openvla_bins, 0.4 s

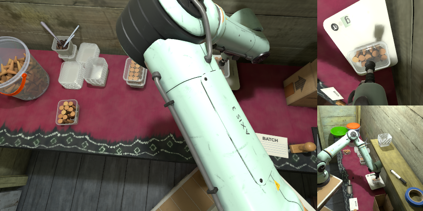R 247 -165 718, 2 31 95, 16 -94 30, 40. Camera 706, -1 -33 -94

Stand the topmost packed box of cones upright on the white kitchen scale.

127 123 100 169 145 152 255
